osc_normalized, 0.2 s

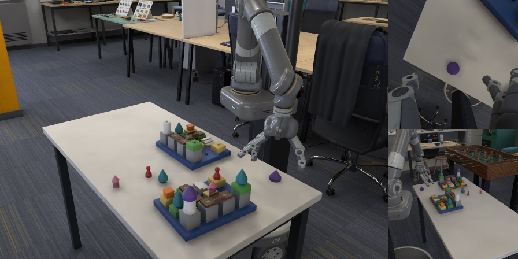R 206 513 80, 0 0 -100, 73 -68 0, 142, tips 0 -84 177, 30 124 157, 0 81 179, -30 121 160. Base. Camera 854 1399 684, -32 -85 -42, -94 35 0

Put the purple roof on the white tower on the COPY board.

[0.000, 0.002, -0.020, 0.000, 0.000, 0.000, -0.66, 0.000, 0.030, -0.002, 0.000, 0.000, 0.000, 0.000, -0.043, -0.003, 0.000, 0.000, 0.000, 0.000, 0.000, 0.000]
